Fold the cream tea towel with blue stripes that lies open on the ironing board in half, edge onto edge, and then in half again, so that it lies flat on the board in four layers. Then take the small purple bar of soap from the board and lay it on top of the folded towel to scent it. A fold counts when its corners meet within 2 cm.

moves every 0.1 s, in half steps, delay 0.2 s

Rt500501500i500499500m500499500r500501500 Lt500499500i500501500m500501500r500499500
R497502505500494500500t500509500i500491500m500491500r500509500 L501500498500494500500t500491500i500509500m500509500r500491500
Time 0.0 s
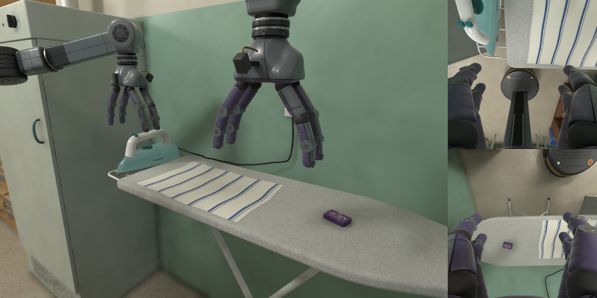C516 R517530365500600500418500558151t522413676i522587676m478587676r478413676e461467275 L425539465500600500582500442151t522588676i522412676m478412676r478588676e322496476

R493504514500484500500t500512500i500488500m500488500r500512500 L505500497500484500500t500488500i500512500m500512500r500488500
R492508523500478500500t500511500i500489500m500489500r500511500 L507502494500478500500t500489500i500511500m500511500r500489500
R492510525500474500500t500508499i500490499m500490499r500510499 L509502494500474500500t500492500i500511500m500511500r500489500
R491514527500470500500t500505500i500489500m500489500r500511500 L509504494500472500500t500495500i500511500m500511500r500489500
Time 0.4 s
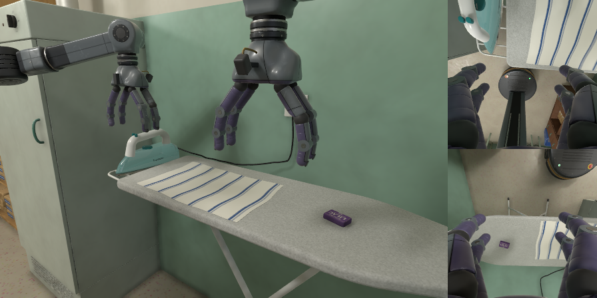C516 R516530367500600500414500551135t522423676i522577676m478577676r478423676e462469276 L426539464500600500586500449136t522578676i522422676m478422676r478578676e323496476

R489514528500470500500t500505500i500489500m500489500r500511500 L508506492500470500500t500495500i500511500m500511500r500489500
R487516530500468500500t500506500i500488500m500488500r500512500 L510508491500466500500t500494500i500511500m500511500r500489500
R488520532500466500500t500508500i500489500m500489500r500511500 L510510491500466500500t500493500i500511500m500511500r500489500
R489524534500466500500t500508500i500489500m500489500r500511500 L510514491500466500500t500492500i500511500m500511500r500489500
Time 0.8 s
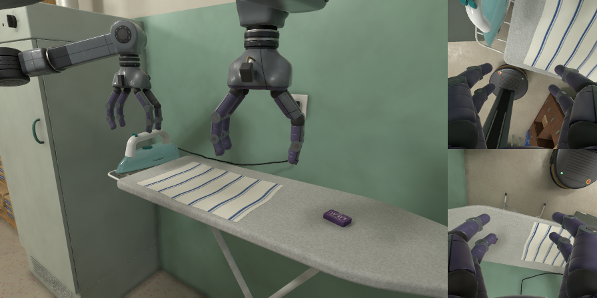C516 R514533373500600500405500531115t522430676i522565676m478565676r478435676e466478279 L428540462500600500595500469116t522570676i522435676m478435676r478565676e325496475

R489524534500464500500t500508500i500488500m500488500r500512500 L511516489500464500500t500492500i500512500m500512500r500488500
R487526535499464498500t500509500i500488500m500488500r500512500 L511516489500464500500t500491500i500512500m500512500r500488500
R487528535499464498500t500509500i500488500m500488500r500512500 L510518491499464498500t500491500i500512500m500512500r500488500
R487530535500462500500t500509500i500489500m500489500r500511500 L510520491499464498500t500491500i500512500m500512500r500488500
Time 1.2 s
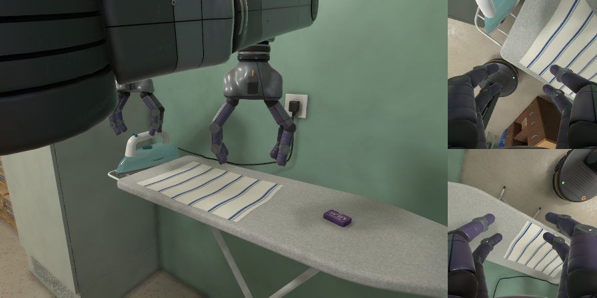C516 R512539381500600500400500504092t522440676i522551676m478551676r478449676e469493285 L430543460499600500600501496093t522560676i522448676m478448676r478552676e327498474

R487532535500462500500t500509500i500495500m500495500r500505500 L510520491500464500500t500491500i500505500m500505500r500495500
R487532535500464500500t500511500i500495500m500495500r500505500 L512522491500464500500t500489500i500505500m500505500r500495500
R488532532502464499500t500512500 L511522489500464500500t500488500
R488532532502464499500t500503500i500493499m500493499r500507499 L509524489500464500500t500497499i500506499m500506499r500494499
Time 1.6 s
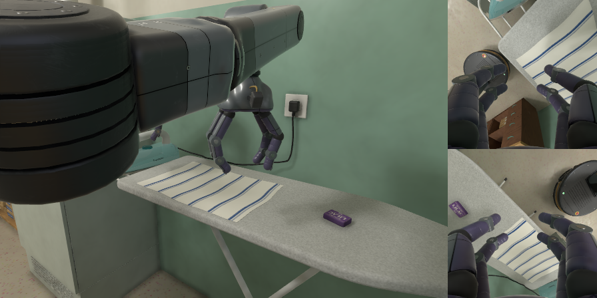C516 R509546388500600499403500475070t522452676i522540676m478540676r478460676e470502292 L433547458500600500597500524070t522549676i522460676m478460676r478540676e329500473

R486534533500466500500t500512498i500479495m500479495r500521495 L510524491502464499500t500489497i500521495m500521495r500479495
R487534535500466500500t500504499i500496499m500496499r500504499 L510528491502466499500t500496499i500505499m500505499r500495499
R490536532501466498500t500502500i500505501m500505501r500495501 L510534491500468500500t500486498i500513497m500513497r500487497
R489540530502468499500 L510538491500468500500t500502502i500489503m500489503r500511503
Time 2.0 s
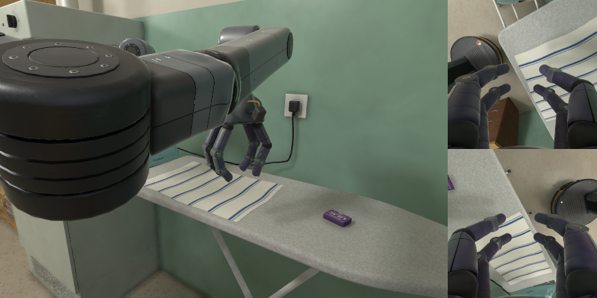C516 R506553396499600499413499450045t522463675i522528674m478528674r478472674e471508298 L435553456500600500587500550047t522538675i522472674m478472674r478528674e331503472

R489538528500472500500t500498501 L510538491500470500500i500490502m500490502r500510502
R490536525500474500500 L508538492499474498500
R492536523502474499500 L507538494499476498500t500502500
R491532521502478499500 L505534495500476500500
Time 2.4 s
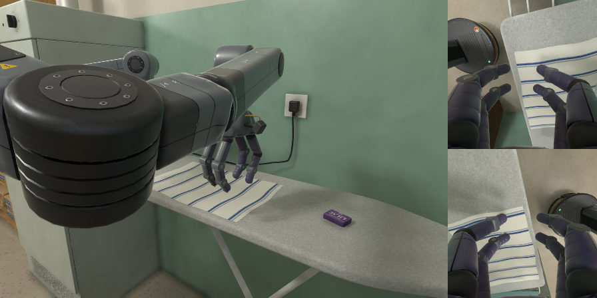C516 R504561402500600499427499431055t522462676i522537676m478537676r478463676e471512303 L438561454500600500573500569052t522537676i522465676m478465676r478535676e333507470

R493530519500480500500 L505532495500478500500
R495520512499486498500 L505522497500486500500
R498508507
R498500501502500499500 L499500498
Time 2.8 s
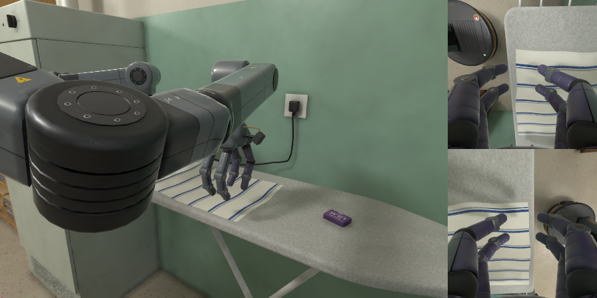C516 R502569406499600499440499420056t522462676i522537676m478537676r478463676e471516306 L439569453500600500560500580056t522537676i522463676m478463676r478537676e334510468

hold
hold
R499522502 L497522503e495516497
R499556504 L494556510
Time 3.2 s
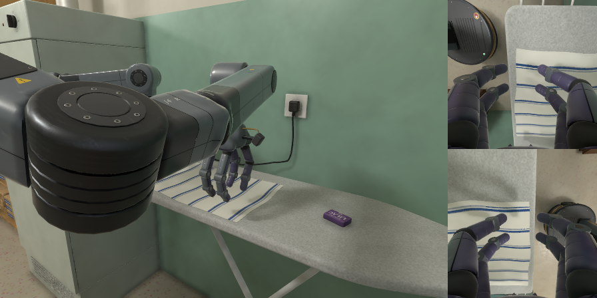C516 R502569407500600500440500420056t522462676i522537676m478537676r478463676e471516306 L439569453500600500559500581056t522537676i522463676m478463676r478537676e335511468

R499566502 L494566510
R500552500 L497550505
R502534499 L498536499
R499526498 L499524498
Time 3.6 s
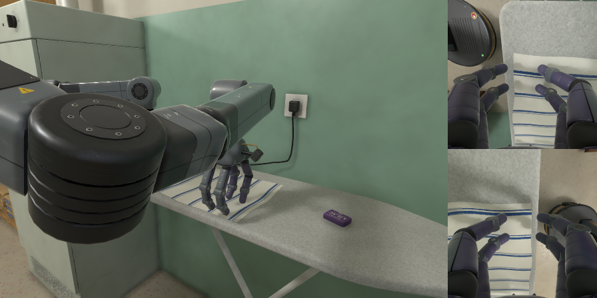C516 R502580407500600500440500420056t522462676i522537676m478537676r478463676e470519306 L438580455499600500559501581056t522537676i522463676m478463676r478537676e333515467

R499514498 L500514500
R498506501
hold
Ri500501500
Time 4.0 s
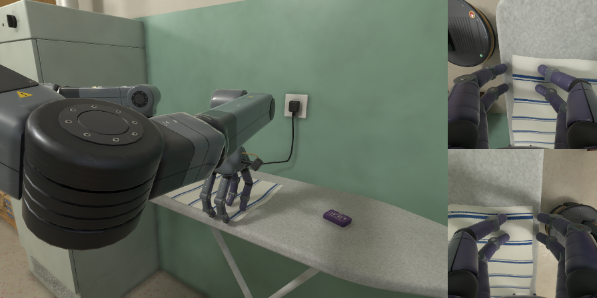C516 R502584407500600500440500420056t522462676i522537676m478537676r478463676e469520306 L438584454500600500559500580056t522537676i522463676m478463676r478537676e333517466

hold
R497506495m500501500r500499500 L497506495
R490506486 L488506485500500500500r500501501
R480506472498498501500 L477506467
R470506456 L464506452501498502500
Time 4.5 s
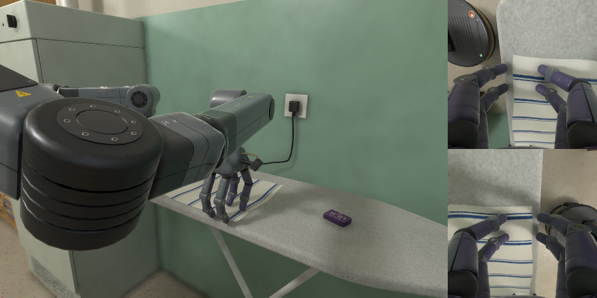C516 R501584407500600501440501420055t522462676i522537675m478537676r478461676e469520306 L438584454500600500559500581055t522537676i522463676m478463676r478539676e333517466

R469506455498496501500r500505500 L464506452r500494500
R477506467t500504499i500496499m500495499 L474506464r500493499
R487502481500500500500t500508498i500490498m500490498r500510498 L485502481499500502500r500492499
R495496491502500499500t500511498i500485497m500485497r500515498 L494496491502500499500r500492499
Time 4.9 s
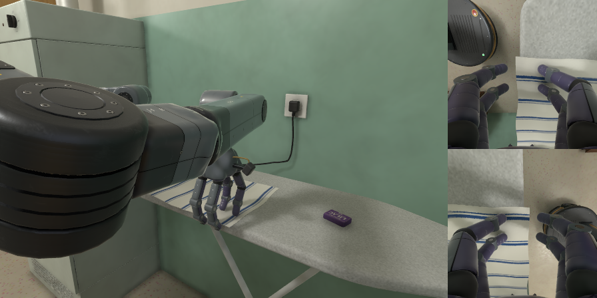C516 R496584399501600501442502419057t522461676i522537676m478538676r478458676e469515297 L432584445502600501558498581056t522538676i522463676m478463676r478543677e328519468

R498492494511500493500i500489498m500490498r500511498 L497494495511500493500r500493499
R495494491522500484500t500494502i500508502m500508502r500496502 L494494491522500484500r500498500
R491500488528500480500t500491502r500492502 L491500488528500480500r500502500
R491504490530500480500 L491506488530500480500
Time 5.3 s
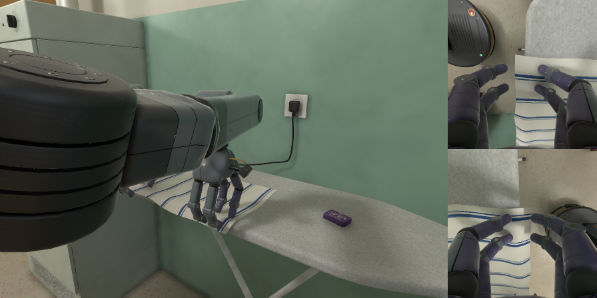C516 R495583398505600507442509419034t522472674i522524673m478525673r478471674e468509291 L431583443506600507558491581056t522538676i522463676m478463676r478535675e326519469

R495510495530500480500 L495512495530500480500
R496514499532500479500m500502500 L498514499529500478500
R498514499532500479500 L498514499529500478500
R497512497532500479500 L498512499530500480500
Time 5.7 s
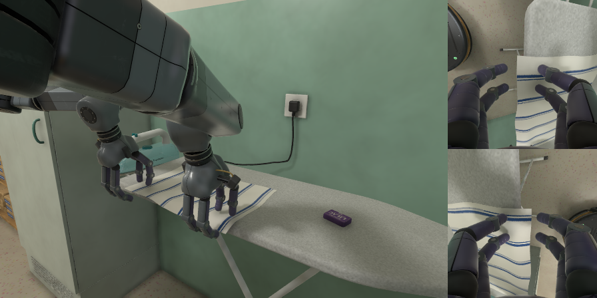C516 R495585396521594528445535424055t522463676i522537676m478537676r478463676e467486281 L430585442521593530554464576056t522538676i522463676m478463676r478537676e322518471

R497512497530500480500 L499512498528500480500
R499512498526498481500 L502512499526500481500
R501510502521498484500 L500510500522500484500e510496497
R501504502512500491500 Le510490499
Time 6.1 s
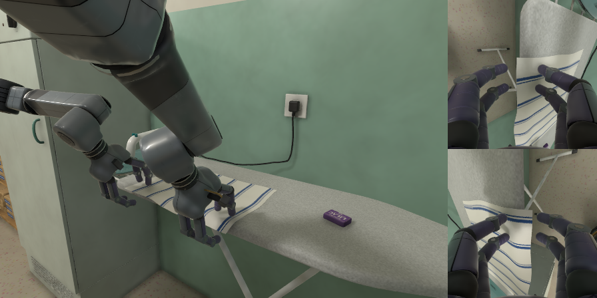C516 R495587397533582546452557433055t522462676i522537676m478538676r478463676e465472280 L430587443533582546548443567056t522538676i522463676m478463676r478537676e320518471

L500500500
hold
hold
R507498517t500501500i500499500m500499500r500501500 L510498514t500499500i500502500m500502500r500499500e508480506
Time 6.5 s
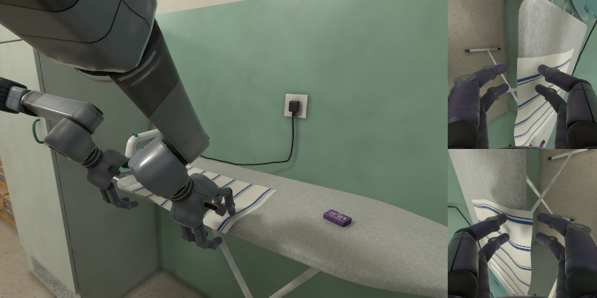C516 R495588397539574555457567440055t522462676i522537676m478538676r478463676e464472279 L431588443539574554543433560056t522538676i522463676m478463676r478537676e321518471

R512494530t500504500i500496500m500496500r500504500 L517494526t500494499i500509499m500509499r500491499e515464508
R510486522t500508498i500490498m500490498r500510498 L514486521t500498500i500503500m500503500r500498500e510470508
R502478508t500503500i500497500m500497500r500503500 L504478507500500500500t500490498i500514497m500514497r500486497
R498472499t500502500i500498500m500498500r500502500 L497472497t500498501i500502501m500502501r500498501
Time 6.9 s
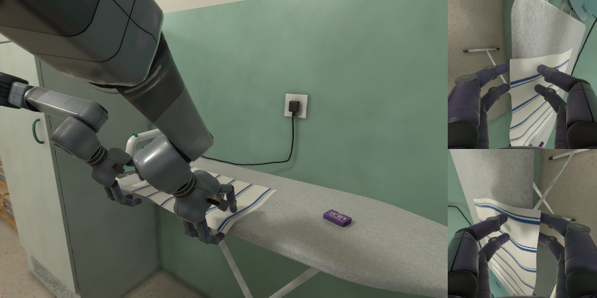C516 R496587401539574554457567439051t522465676i522535676m478536676r478465676e465475279 L433587447539574555543433560049t522535675i522467676m478467676r478533675e323514472

R495472495t500508498i500489497m500489497r500511497 L495470495t500497499i500505499m500505499r500495499
R495478495t500503500i500498500m500497500r500502500 L495478497t500493499i500510498m500510498r500490498
R499486496t500504501i500497501m500496501r500503501 L497486497t500491498i500513497m500513497r500488497
R499490498t500502501i500499502m500499502r500501502 L499492498t500500501i500500501m500500501r500501501
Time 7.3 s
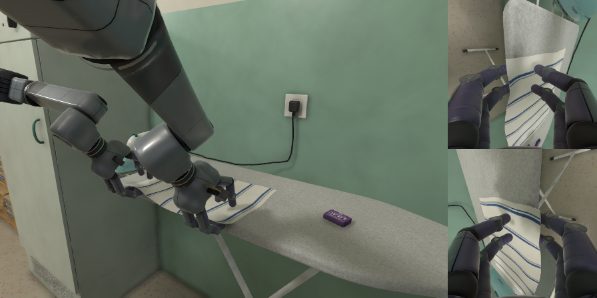C516 R496581401539574554457567439036t522472675i522527674m478527674r478473674e464471279 L432581446539574554543433560039t522530675i522472675m478472675r478528675e323511473

R498494499t500504501m500497501 Lt500499502i500499503m500499503r500501503
R497498497t500505500i500495500m500495500r500505500 Lt500499502
R497502497t500505500i500495500m500495500r500505500 L500502500i500503501m500503501r500498501
R499504498t500505500i500495500m500495500r500505500 L500504500t500495500i500504500m500504500r500496500
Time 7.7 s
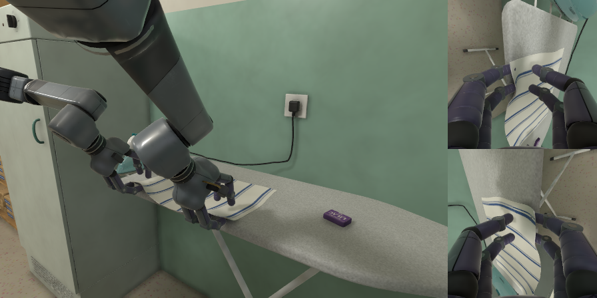C516 R496580400539574554457567439031t522475676i522525676m478525676r478475676e464468279 L432580446539574554543433561029t522526676i522477676m478477676r478523675e323510473

R499506498t500505500i500495500m500495500r500505500 L500504500t500495500i500506500m500506500r500495500
Rt500505500i500495500m500495500r500505500 L500504500t500495500
R498504499t500505500i500495500m500495500r500505500 L498504499t500495500i500505500m500505500r500495500
R497504497t500505500i500495500m500495500r500505500 L497504497t500495500i500504500m500504500r500495500
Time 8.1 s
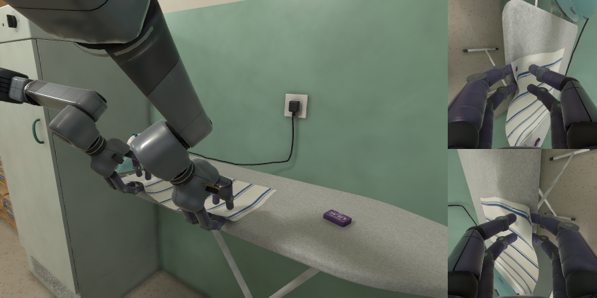C516 R496581400539574554457567439019t522481676i522519676m478519676r478480676e464468278 L432581446539574554543433561018t522519676i522482676m478482676r478519676e323510473

R497504497t500505500i500495500m500495500r500505500 L497506497t500495500i500506500m500506500r500495500
R497504497t500505500i500495500m500495500r500505500 L497506497t500495500i500506500m500506500r500495500
R497504497t500505500i500495500m500495500r500505500 L497504497t500495500i500506500m500506500r500495500
R497502497t500505500i500495500m500495500r500505500 L497502497t500495500i500506500m500506500r500495500
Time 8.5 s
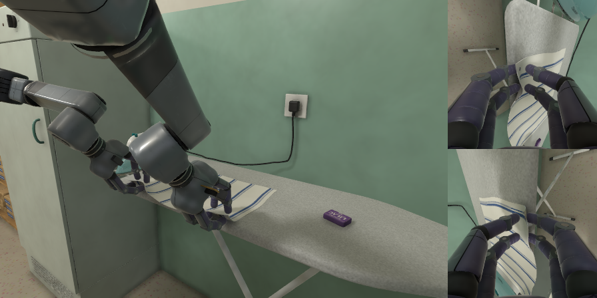C516 R495582399539574554457567439007t522488676i522514676m478514676r478486676e464469278 L432582445539574554543433561007t522513676i522488676m478488676r478513676e323511473

Rt500505500i500495500m500494500r500505500 Lt500495500i500506500m500506500r500495500
Rt500506500i500494500m500494500r500505500 Lt500494499i500507499m500507499r500494499
Rt500507499i500493499m500493499r500507499 Lt500497499i500504499r500493499
Rt500503499i500497499m500492499r500508499 Lt500493497i500509496m500509496r500492497
Rt500510496i500488495m500489495r500511495 Lt500482491i500525487m500525487r500476488
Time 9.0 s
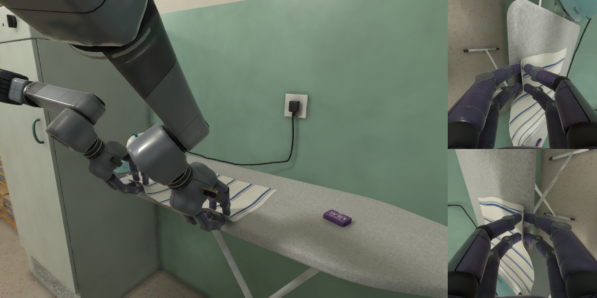C516 R495582399539574554457567439001t522491678i522511678m478509678r478489677e463468278 L432582445539574554543433560001t522511678i522491678m478491678r478511677e323511473

Rt500521490i500472486m500473486r500526486 Lt500472485i500538477m500539476r500463478
Rt500530482i500459475m500460474r500540474 Lt500468481i500544470m500544469r500457471
Rt500534480i500454471m500456470r500544471 Lm500543471r500458472
Rt500533480 Lm500543471
hold
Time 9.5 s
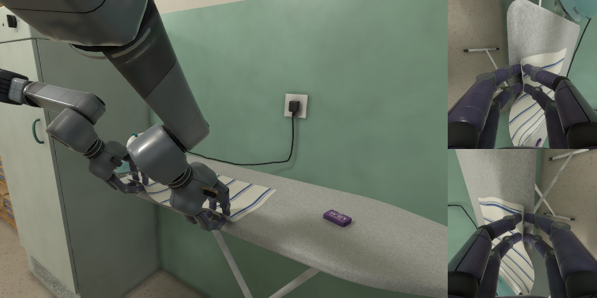C516 R495582399539574554457567439000t522492678i522511677m478508677r478491677e463468278 L431582445539574554543433561000t522509677i522492677m478493677r478509677e323511473

Li500543471
hold
Rm500458472
hold
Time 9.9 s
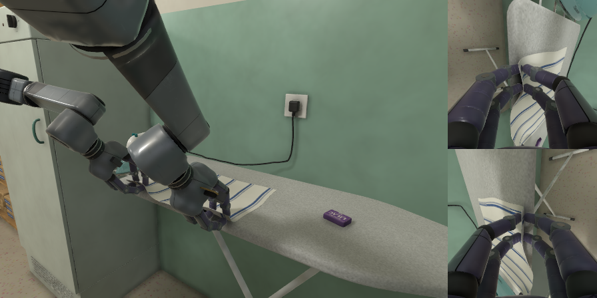C516 R495582399539574554457567439000t522492678i522511677m478507676r478491677e463468278 L432582445540574554543433561000t522508676i522491677m478493677r478510677e323511473

Lt501471483i500542472
hold
hold
hold
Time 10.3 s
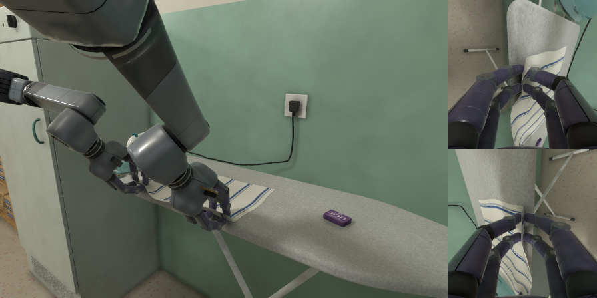C516 R495582399539574554457567439000t522492678i522511677m478507676r478491677e463468278 L432582445539574554543433561000t521507675i522494676m478493677r478510677e323511473

R500500500
hold
hold
hold
hold
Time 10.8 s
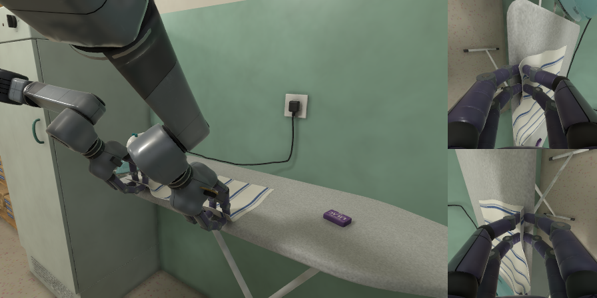C516 R495582399539574554457567439000t522492678i522511677m478507676r478491677e463469278 L432582445539574554543433560000t521507675i522494676m478493677r478510677e323511473

hold
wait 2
Ri500455471
hold
hold
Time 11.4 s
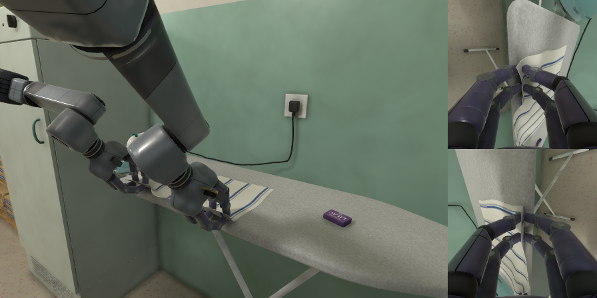C516 R495582399539574554457567439000t522492678i522511677m478507677r478491677e463469278 L432582445539574554543433560000t521507675i522494676m478493677r478510677e323511473

hold
hold
hold
hold
hold
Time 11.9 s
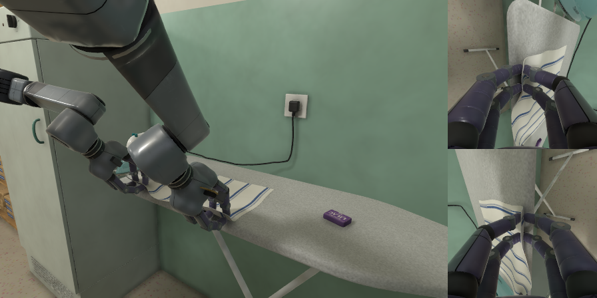C516 R495582399539574554457567439000t522492678i522511677m478507677r478491677e463469278 L432582445539574554543433560000t521507675i522494676m478493677r478510677e323511473

hold
hold
hold
hold
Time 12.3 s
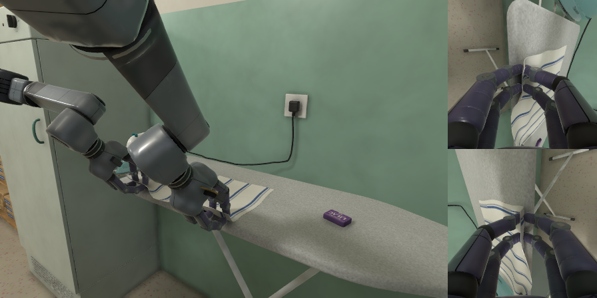C516 R495582399539574554457567439000t522493677i522511677m478507677r478491677e463469278 L432582445539574554543433560000t521507675i522494676m478493677r478510677e323511473

hold
hold
hold
hold
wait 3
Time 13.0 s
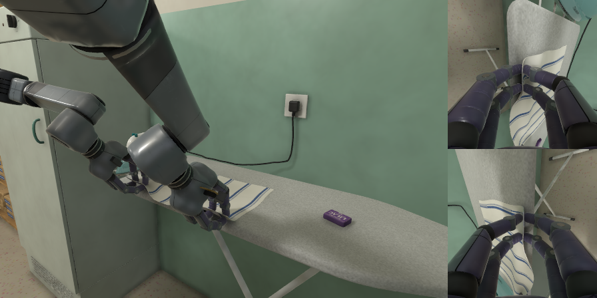C516 R495582399539574554457567439000t521493677i522511677m478507677r478491677e463469278 L432582445539574554543433560000t521507675i522494676m478493677r478510677e323511473

hold
hold
hold
hold
